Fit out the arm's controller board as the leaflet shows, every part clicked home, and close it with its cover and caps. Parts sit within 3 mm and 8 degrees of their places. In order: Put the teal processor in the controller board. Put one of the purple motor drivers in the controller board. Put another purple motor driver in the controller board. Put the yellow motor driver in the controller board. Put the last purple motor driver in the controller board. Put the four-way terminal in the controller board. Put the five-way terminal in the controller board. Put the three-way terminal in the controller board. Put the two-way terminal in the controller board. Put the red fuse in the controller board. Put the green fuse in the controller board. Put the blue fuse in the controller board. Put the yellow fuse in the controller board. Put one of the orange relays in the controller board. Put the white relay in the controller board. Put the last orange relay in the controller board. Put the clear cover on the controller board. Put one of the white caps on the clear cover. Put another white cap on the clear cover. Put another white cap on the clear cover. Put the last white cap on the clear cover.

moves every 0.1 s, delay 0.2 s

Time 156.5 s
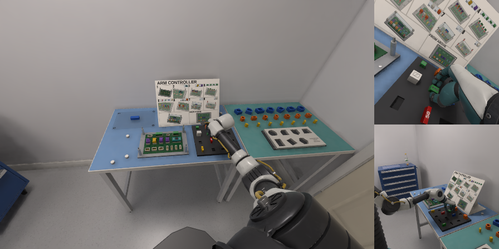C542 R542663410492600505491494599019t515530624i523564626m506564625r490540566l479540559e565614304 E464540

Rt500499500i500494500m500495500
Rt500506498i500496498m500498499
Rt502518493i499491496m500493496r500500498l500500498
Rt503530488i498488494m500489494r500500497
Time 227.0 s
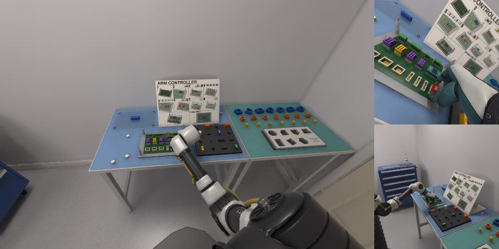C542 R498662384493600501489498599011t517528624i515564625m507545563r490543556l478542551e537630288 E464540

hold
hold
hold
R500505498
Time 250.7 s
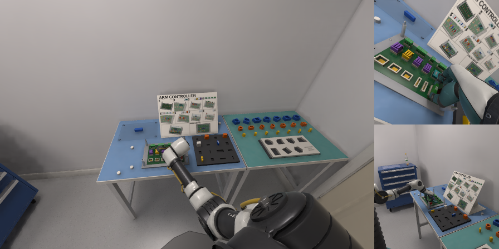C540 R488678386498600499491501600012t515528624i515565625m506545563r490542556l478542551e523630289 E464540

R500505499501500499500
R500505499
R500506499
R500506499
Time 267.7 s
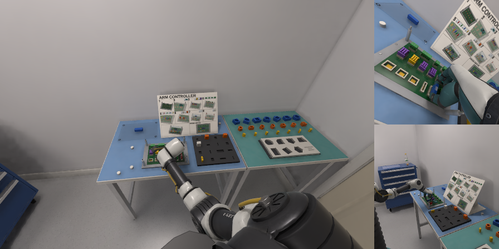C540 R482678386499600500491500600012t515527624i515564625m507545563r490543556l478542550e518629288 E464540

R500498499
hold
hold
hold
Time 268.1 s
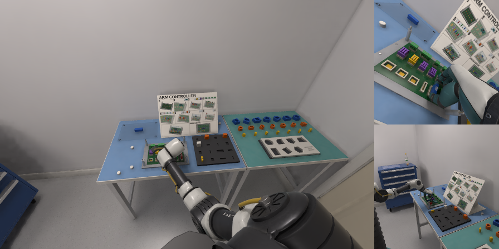C540 R482678386499600500491500600012t515527624i515564625m507545563r490543556l478542550e518629289 E464540

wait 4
R499499499
hold
R499499498500499500500
hold
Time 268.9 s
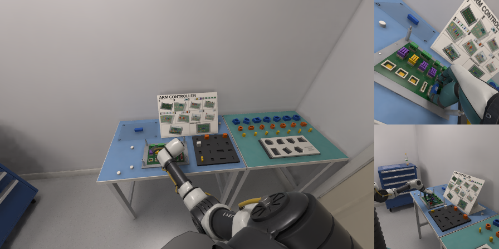C540 R482678386499600500491500600012t515527624i515564625m507545563r490543556l478542550e518629288 E464540

hold
hold
R500500498
Rt502525492i505475490
R500501498
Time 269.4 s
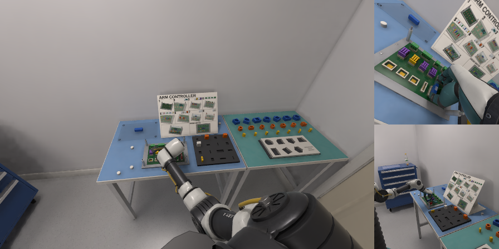C540 R482678386499600500490500599012t515527624i515564625m507545563r490543556l478542550e518629288 E464540

hold
R499498499i497477490
Rt502513495i497491496
hold
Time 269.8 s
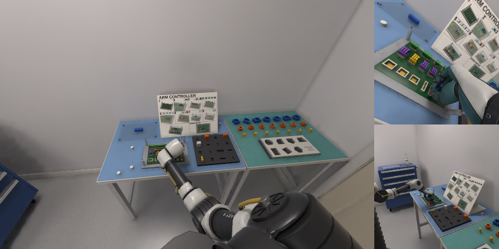C540 R482679386499600500490500599000t516541621i522548620m507545563r490543556l478542550e518630288 E464540

Rt503513495i500489496
Rt504515495i502488495
Rt504516494i502486494
hold
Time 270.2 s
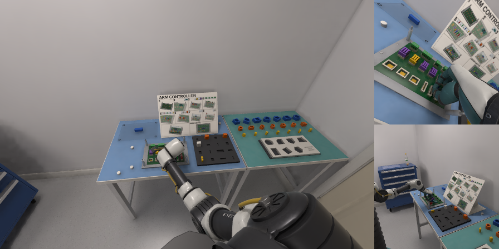C540 R482679386499600500490500599000t513541621i518550621m507545563r490543556l478542550e518629288 E464540

R500498499t504516493i501485493
Rt505517493i503484493
Rt503499503i499504503m500499512r500497510l501497509
hold
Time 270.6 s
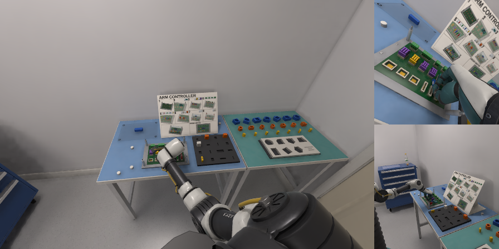C540 R482678386499600500490500599000t512542621i517549622m507545563r490543556l478542550e518629288 E464540

Rt503501502i499502502
R500496499t502503499i500498499
R500493499t503514495i502488495m500500498r500500499l500501499
R500488499t504523490i504479490m500500497r500500497l501500497
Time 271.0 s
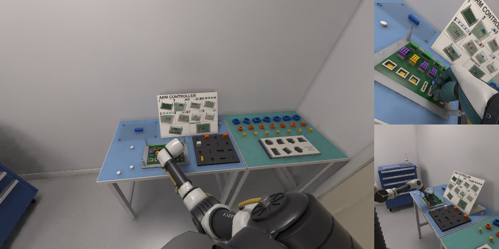C540 R482678386499600500490500599000t513540625i517552625m507544574r490540565l479539559e519630288 E464540

R500484500t505526489i505477489m500500497l501500497
R501484503t505525489m500500497r500500497l501500497
R502487506m500500497r500500497
R503489510500501499500m500500497l500500498
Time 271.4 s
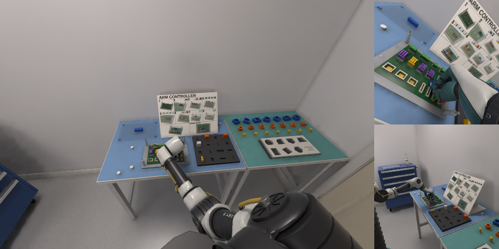C540 R482674386499600500490500599000t512543623i517550625m507544571r490540563l479539556e519629288 E464540

R504490512m500500497r500500497l500500498
R504493510m500500497l500500498
R503495507m500500497r500501497l500501498
R502496504m500500497
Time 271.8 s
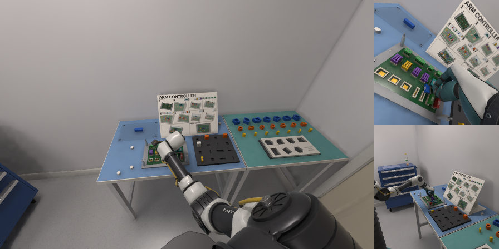C540 R484670390500600500491500600000t511543623i517550625m507544567r490540559l479539554e519628292 E464540

Rm500500497l500501499
Rm500501498r500501499l500501499
hold
Rm500501499r499501499l500501499
R500498498499500499500t506521491i504480490
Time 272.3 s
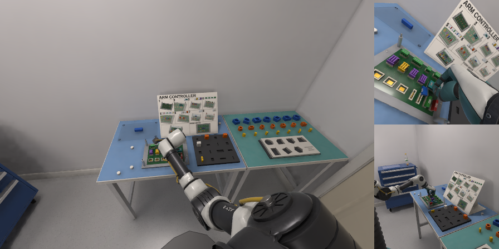C540 R484670392500600500491500600000t511543623i517550625m507545563r490541557l479541552e519627294 E464540

R499500499498499500500t505509496i502492496m500499504r500499502l500500501
R498501499497498500500t504491500i499509500m500499506r500499507l501498506
R498503500495497500500t504483501i498518501m500498508r500499506l501498507
R497504500493496500500t502484501m499500506
R497505500492496500500m500500502r500500502l500500504
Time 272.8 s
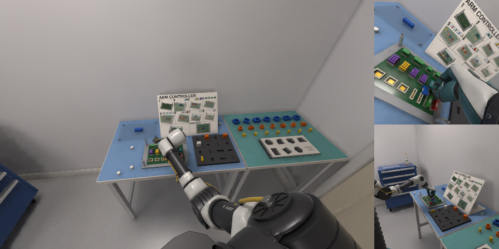C540 R484671392500600497489503599000t513541623i517551624m507544566r490541559l479541553e519626295 E464540

R497505500492496501500m500500502r500500502l500500502
R497505499492496501500m500500502r500500502
R497505500492496501500r500500502
R497505500492496500500m500500502
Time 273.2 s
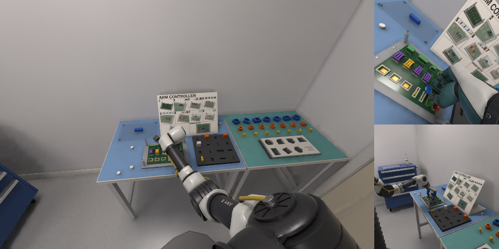C540 R483673392500599487484513598015t515526624i515568626m507544571r490540564l479539559e517623300 E464540

R497504500493496500500m500500501
R497502499495497500500
R498501499497498501500
hold
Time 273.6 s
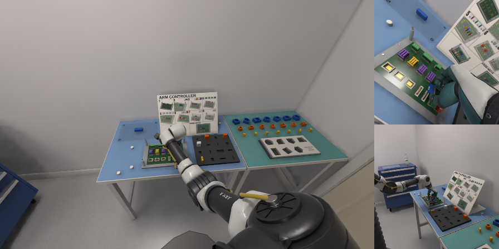C540 R482676392500597475478524595016t515525624i515568626m506543574r490540566l479539560e515619305 E464540

hold
hold
hold
R500499499
